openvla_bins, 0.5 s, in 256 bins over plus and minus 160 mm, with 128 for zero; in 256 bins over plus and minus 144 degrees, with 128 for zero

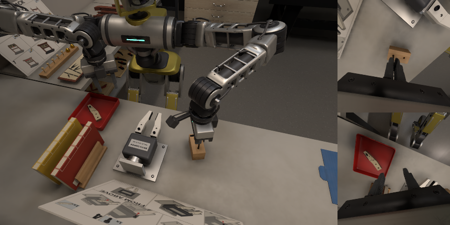R -235 -99 724, 4 63 77, 95 -26 16, 50. L 94 85 605, 4 63 78, -9 -77 63, 4. Base. Camera 638, -4 -63 -77

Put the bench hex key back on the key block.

128 128 128 128 128 128 115 129 139 141 128 128 128 0 128 128 128
